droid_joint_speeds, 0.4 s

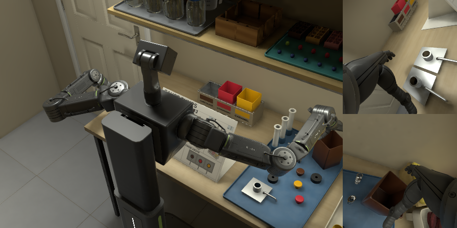R joints 42 64 -27 75 48 -69 31, 564 -559 163, 0 0 -100, 85 -52 0, 81, tips 12 -31 88, 17 110 90, 3 110 91, -11 111 87, -26 105 70. L joints 108 134 -114 120 100 -60 -48, 253 471 113, 1 0 -100, -87 49 -1, 81, tips 12 31 88, 18 -111 90, 3 -110 91, -11 -111 88, -26 -105 69. Torso joints 773. Base. Camera -767 -805 1391, 56 50 -66, 62 -78 -6

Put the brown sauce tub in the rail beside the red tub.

[-0.12, -0.03, -0.01, -0.02, -0.03, 0.13, 0.05, 0.00, 0.000, 0.000, 0.000, 0.000, 0.000, 0.000, 0.000, 0.000, 0.000, 0.000, 0.000, 0.000, 0.000, 0.000, 0.000, 0.00, 0.00, 0.00, 0.00, 0.00, 0.00, 0.00, 0.00, 0.000, 0.000, 0.000, 0.000, 0.000, 0.000, 0.000, 0.000, 0.000, 0.000, 0.000, 0.000, 0.000, 0.000, 0.000, 0.000, 0.000, 0.000, 0.000]
